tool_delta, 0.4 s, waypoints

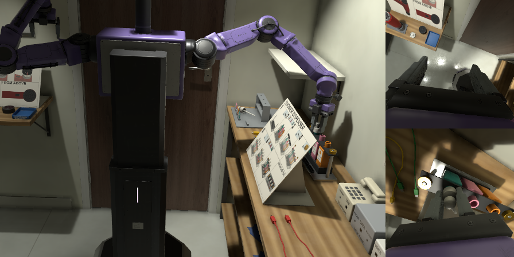R 579 678 1564, 0 100 0, 62 -1 -78, 31. L -632 376 1766, -15 90 41, 97 7 21, 94. Base. Camera 828, 2 41 91, 100 -5 0

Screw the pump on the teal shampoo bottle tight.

R500500501500500548490 L500500500 B500500500
